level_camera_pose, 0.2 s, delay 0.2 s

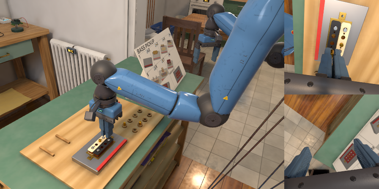R 333 410 985, 0 100 0, -95 0 -30, 94. L -93 505 540, 0 100 0, -86 0 50, 8. Base. Camera 598, 3 54 84, 100 -5 0
R583602496500600500405500470094 L477626385500600500414500550008 B500500500

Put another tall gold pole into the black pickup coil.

L476629383500600500414500550000
